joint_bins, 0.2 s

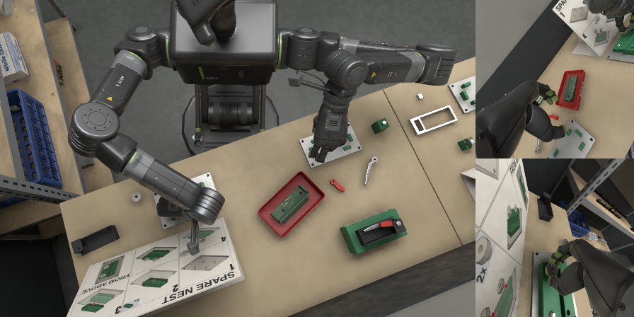R joints 127 12 -120 86 107 -105 159, 509 -135 50, 0 -1 -100, -12 -99 1, 18, tips 10 31 123, 24 65 124, 6 65 124, -10 43 56, -22 42 51. L joints 139 74 -79 139 101 -95 63, 331 247 192, 0 0 -100, -100 7 0, 52, tips 15 -13 124, 23 -80 125, 6 -81 125, -10 -41 66, -21 -39 59. Torso joints 177. Base. Camera 574 45 1009, -23 0 -97, -1 100 0

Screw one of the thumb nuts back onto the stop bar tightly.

128 128 128 128 128 128 128 12 120 110 138 130 138 132 129 135 131 128 128 128 128 128 128 128 128 128 128 128 128 128 137 128 128 128 128 128 128 128 128 128 128 128 128 128 128 128 128 128 128 128
